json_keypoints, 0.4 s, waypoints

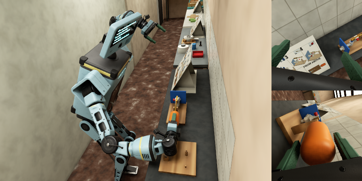R 532 -239 106, 0 100 -1, 8 1 100, 70. L 386 255 459, 80 -21 -56, -49 -76 -43, 110. Base. Camera 663 -1197 887, -29 82 -50, 96 26 -13
{"right": {"points": [532.1, -358.6, 106.8, 528.6, -239.0, 60.9, 535.7, -238.3, 150.9]}, "left": {"points": [290.0, 279.7, 526.3, 354.5, 205.5, 431.6, 418.4, 304.2, 487.0]}, "base": [0.0, 0.0, 0.000]}

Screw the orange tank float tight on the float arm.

{"right": {"points": [532.0, -358.4, 106.5, 529.3, -238.6, 73.8, 534.6, -238.2, 137.4]}, "base": [-0.1, 0.3, 0.000]}
